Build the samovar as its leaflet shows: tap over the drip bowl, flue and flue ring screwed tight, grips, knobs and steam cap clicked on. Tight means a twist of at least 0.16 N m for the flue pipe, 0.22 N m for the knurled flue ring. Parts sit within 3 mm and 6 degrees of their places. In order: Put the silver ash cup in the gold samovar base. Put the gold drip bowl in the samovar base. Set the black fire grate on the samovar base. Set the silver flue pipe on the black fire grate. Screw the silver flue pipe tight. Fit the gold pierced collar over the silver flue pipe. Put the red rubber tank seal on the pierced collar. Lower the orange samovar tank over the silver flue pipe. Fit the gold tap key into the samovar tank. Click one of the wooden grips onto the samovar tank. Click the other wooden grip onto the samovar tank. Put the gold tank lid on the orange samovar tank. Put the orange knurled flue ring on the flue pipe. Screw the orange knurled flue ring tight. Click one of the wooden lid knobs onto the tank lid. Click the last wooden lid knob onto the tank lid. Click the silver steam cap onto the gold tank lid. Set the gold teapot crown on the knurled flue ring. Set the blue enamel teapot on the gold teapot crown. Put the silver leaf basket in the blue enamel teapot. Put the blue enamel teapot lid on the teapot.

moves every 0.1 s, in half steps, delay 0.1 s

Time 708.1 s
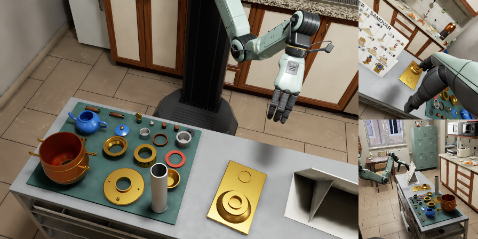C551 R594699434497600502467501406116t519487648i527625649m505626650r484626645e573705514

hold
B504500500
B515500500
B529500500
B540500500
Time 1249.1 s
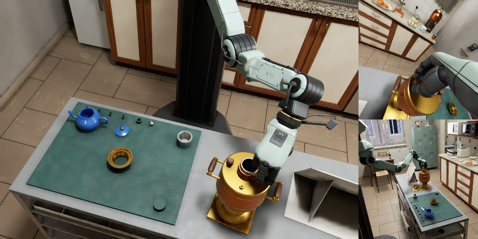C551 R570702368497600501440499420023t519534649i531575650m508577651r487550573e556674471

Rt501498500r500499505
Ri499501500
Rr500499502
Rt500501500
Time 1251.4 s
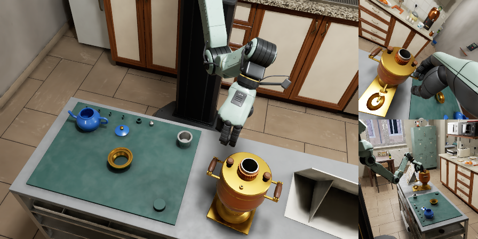C551 R547701402498600501445500416030t520532649i530581650m508581650r487548580e543702490

R440538552502504501500
R442540546502506501500
R442540546502508501500
R442540551502510501500
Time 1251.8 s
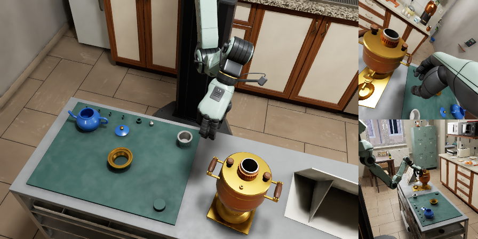C551 R534709414498600501443500418030t520532649i530581650m508581650r487548580e536712501

R442538551502512501500
R440536550502512501500
R440536552502512501500
R441538555502512501500
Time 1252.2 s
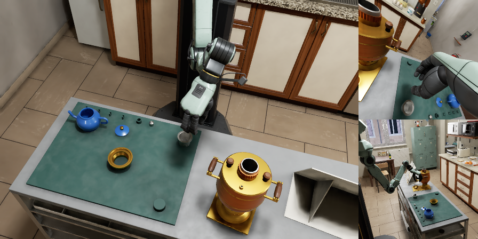C551 R521718425498600502436500423030t520532649i530581650m508581650r487548580e530718513

R442536553502512501500
R440534550499512502500
R441536548499512502500
R444538547502512501500
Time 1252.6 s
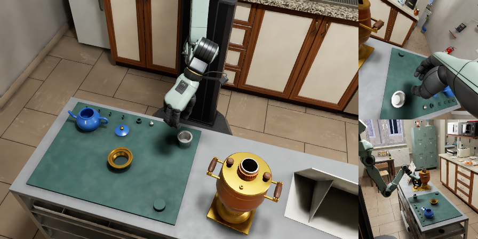C551 R507726437498600502429500429030t520532649i530581650m508581650r487548580e525723527

R448540547502512501500
R453542546499510502500
R456548549499510502500
R457552552500512500500
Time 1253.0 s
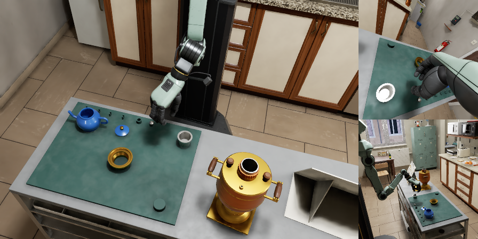C551 R495736449498600503423500436030t520532649i530581650m508581650r487548580e524727543

R457554552500512500500
R456554549501512503500
R463552542501512503500
R475548533499510502500
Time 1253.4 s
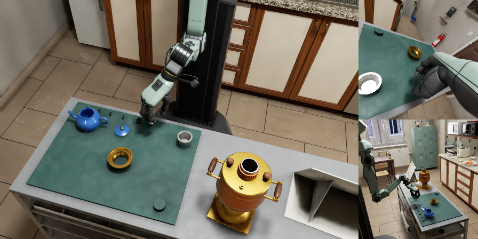C551 R485748460499600503417501444030t520532649i530581650m508581650r487548580e526727556

R484544524
R490540515
R493530506
R497524501
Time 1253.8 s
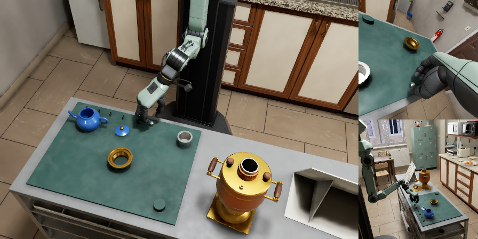C551 R482757464498600503416500446030t520532649i530581650m508581650r487548580e528727562

R498514499500500500500
R500506500
hold
R500500500
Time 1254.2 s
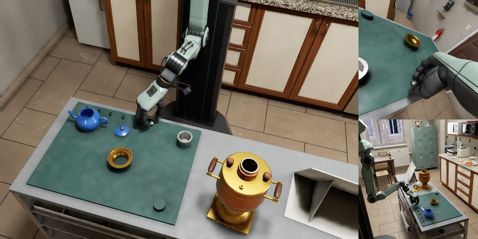C551 R481760465498600503416500446030t520532649i530581650m508581650r487548580e528727563

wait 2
R500502500
R499506502
R499510502
R498514499
R497514501
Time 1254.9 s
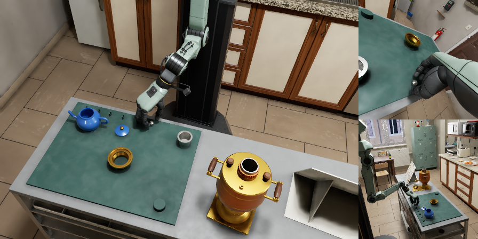C551 R481762465498600503416500446030t520532649i530581650m508581650r487548580e528727563

R499514502
R500512500
hold
R500502500
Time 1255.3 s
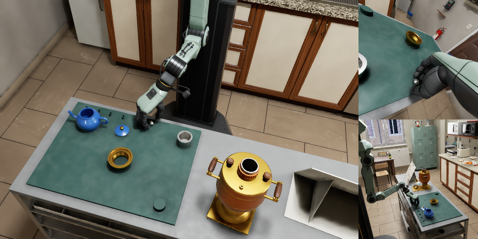C551 R481765465498600503416500446030t520532649i530581650m508581650r487548580e528727564

hold
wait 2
Rt500505500i500496500m500496500
Rt500507500i500494500m500495500
Ri500494500m500495500
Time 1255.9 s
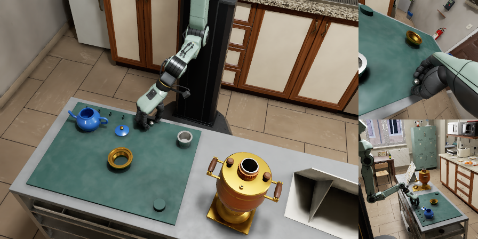C551 R481765465498600503416500446026t520534649i530578650m508579650r487548580e528727564

Rt500506500i500494500m500495500
Rt500506500i500494500m500495500
Rt500506500i500494500m500495500
Rt500501499i500499499m500495499
